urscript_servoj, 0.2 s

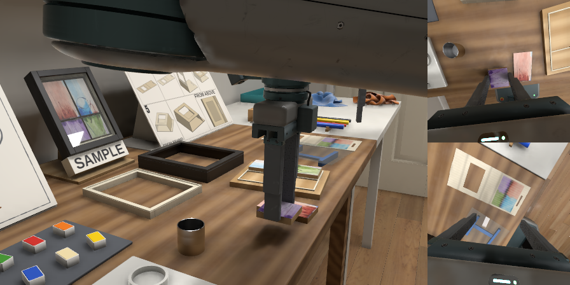R joints 126 63 -122 124 -76 83 -51, 473 -350 94, 0 0 -100, -96 -29 0, 128. L joints 101 41 -96 135 -84 86 93, 429 163 48, 1 1 -100, 0 -100 -1, 53. Torso joints 558. Base. Camera 243 695 297, 48 -84 -26, -87 -49 -1
servoj([2.2069, 1.1049, -2.1220, 2.1716, -1.3300, 1.4440, -0.8874]) # right
rq_move(0) # right
servoj([1.7546, 0.7217, -1.6736, 2.3541, -1.4697, 1.4940, 1.6212]) # left
rq_move(150) # left
set_torso([0.558])
set_base([0.000, 0.000, 0.0000])

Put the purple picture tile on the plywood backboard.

servoj([2.2059, 1.1049, -2.1223, 2.1711, -1.3307, 1.4430, -0.8878]) # right
servoj([1.7844, 0.5812, -1.6265, 2.2947, -1.4224, 1.5112, 1.2936]) # left
rq_move(164) # left
set_base([0.000, 0.000, -0.0002])
